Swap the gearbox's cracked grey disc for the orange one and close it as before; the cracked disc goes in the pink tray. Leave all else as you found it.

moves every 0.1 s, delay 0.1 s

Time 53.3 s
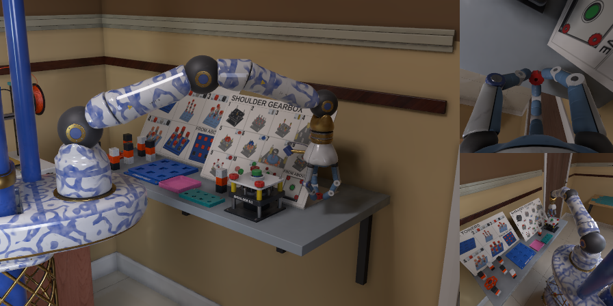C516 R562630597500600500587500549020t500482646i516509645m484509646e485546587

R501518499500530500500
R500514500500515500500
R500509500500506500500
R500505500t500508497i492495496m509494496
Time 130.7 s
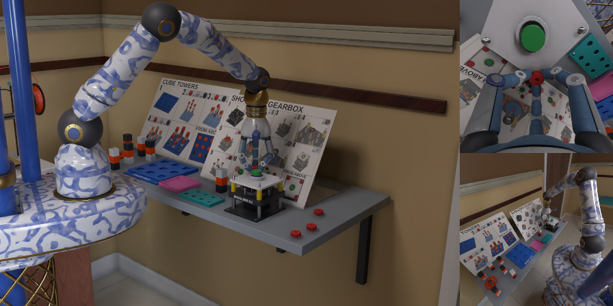C516 R519615622500600500406500534020t500482646i516510646m484509646e461512580

R500500499500446500500
R500500499500448500500t500508496i490493494m512495494
R500500499500463500500t500503499i496498499m504498499
R500500499500484500500t500499500i501500500m500501500
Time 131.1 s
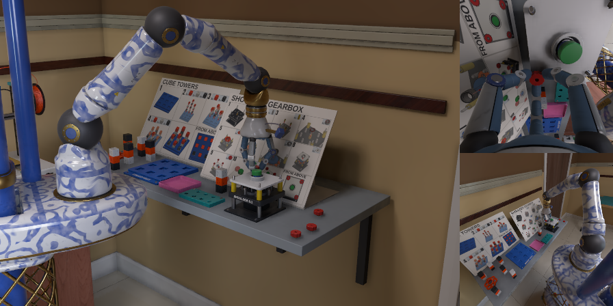C516 R519615622500600500409500459021t500482646i516510645m483509646e463515575

R500500500500515500500t500499500i502501500m500501500
R500500500500541500500t500498500i502500500m499501500
R500500500500553500500t500498500i502501500m499501500
R500500500500556500500t500495500i505503500m495502499
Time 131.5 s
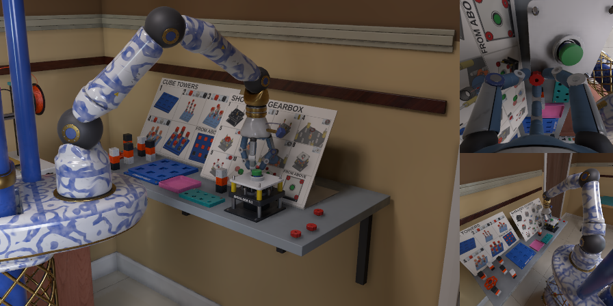C516 R519615622500600500401500489025t500480646i518511646m482511647e462513578

R500499500500556500500t500494500
R500499500500556500500i504502501m496502500
R500499500500556499500
R500500500500556499500t500499501
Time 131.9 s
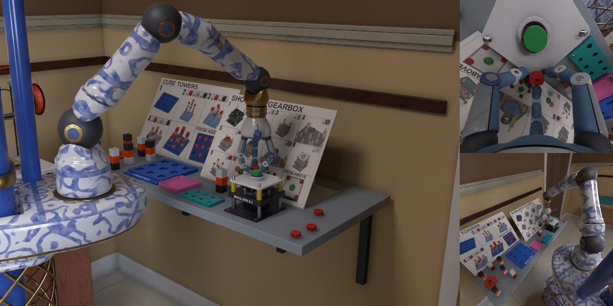C516 R519615622500600500425500566036t500474646i522513646m477513646e459511584

R499500500500555500500i501500500
R500499500501556500500
R500499500501556500500
R500500500500555500500
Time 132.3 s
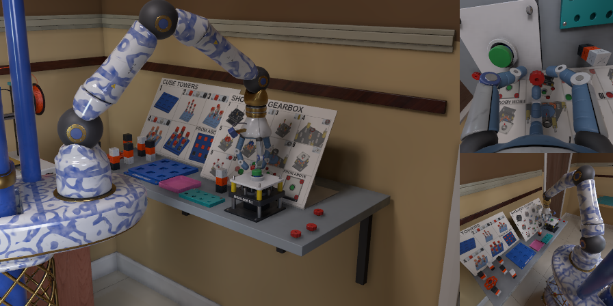C516 R519615621500600500499500600037t500473647i523513647m477513646e457510590

R500500500500555500500
R500500500500555500500
R500500500500555500500
R500499500500556500500
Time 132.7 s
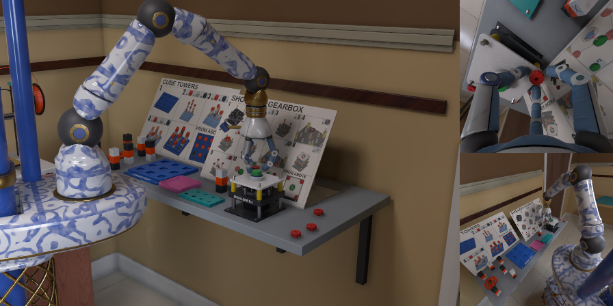C516 R519615621500600500572500569037t500473647i524513647m477513646e455509595

R500499500501555500500
R500500500501556500500
R499500500500556500500
R499500500500556500500
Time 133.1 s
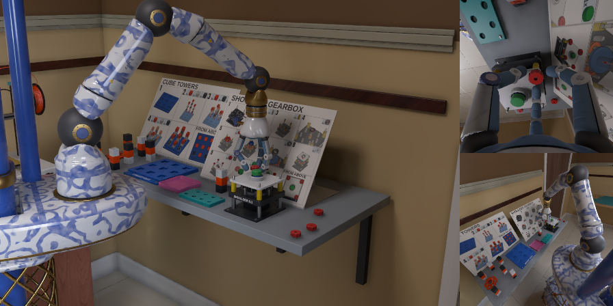C516 R519615621500600500600500493037t500473647i524513647m477513646e453509600

R500500500500556500500
R500500500500555500500
R500500500500555500500
R500500500500556500500
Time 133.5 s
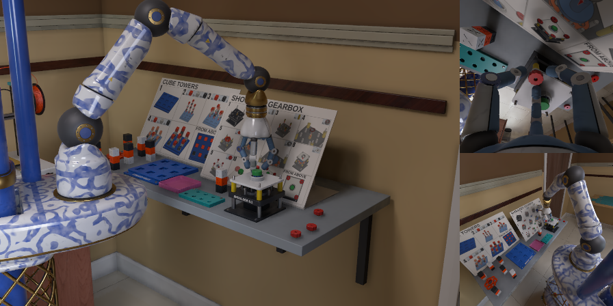C516 R519615621500600500562500422037t500473647i524513647m477513646e451510605

R500500500500556500500
R500500500500555500500
R500499500500555500500
R500499500500555500500t500503500i498499500m502499500
